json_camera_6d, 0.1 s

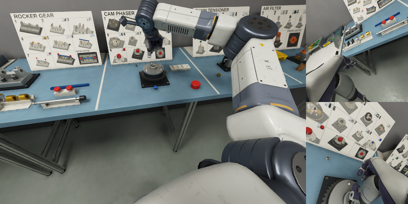R -9 -243 610, 1 68 73, 20 -72 67, 12, tips 18 28 106, 18 67 108, 7 43 74, -10 40 66, -21 39 59. L -522 140 170, 0 70 72, 51 62 -60, 96, tips 15 12 123, 21 -106 124, 4 -106 125, -13 -107 122, -28 -104 102. Base. Head -31 46. Camera 384, 0 -70 -72
{"right": {"position": [-0.009, -0.243, 0.610], "rotation": [-0.979, -0.137, 0.148, 0.201, -0.718, 0.667], "gripper": 0.012, "thumb": [0.018, 0.028, 0.106], "index": [0.018, 0.067, 0.108], "middle": [0.007, 0.043, 0.074], "ring": [-0.010, 0.040, 0.066], "little": [-0.021, 0.039, 0.059]}, "left": {"position": [-0.522, 0.140, 0.170], "rotation": [0.861, -0.365, 0.354, 0.509, 0.618, -0.600], "gripper": 0.096, "thumb": [0.015, 0.012, 0.123], "index": [0.021, -0.106, 0.124], "middle": [0.004, -0.106, 0.125], "ring": [-0.013, -0.107, 0.122], "little": [-0.028, -0.104, 0.102]}, "base": [0.000, 0.000, 0.000], "head": [-0.532, 0.801]}

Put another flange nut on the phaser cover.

{"right": {"position": [-0.048, -0.271, 0.637], "rotation": [-0.992, -0.082, 0.094, 0.123, -0.727, 0.676], "gripper": 0.012, "thumb": [0.018, 0.028, 0.106], "index": [0.018, 0.067, 0.107], "middle": [0.007, 0.043, 0.074], "ring": [-0.010, 0.040, 0.065], "little": [-0.021, 0.039, 0.059]}, "left": {"position": [-0.522, 0.140, 0.169], "rotation": [0.861, -0.365, 0.353, 0.508, 0.618, -0.599], "gripper": 0.096, "thumb": [0.015, 0.012, 0.123], "index": [0.021, -0.106, 0.124], "middle": [0.004, -0.106, 0.125], "ring": [-0.013, -0.107, 0.122], "little": [-0.028, -0.104, 0.102]}, "base": [0.000, 0.000, 0.000], "head": [-0.532, 0.801]}
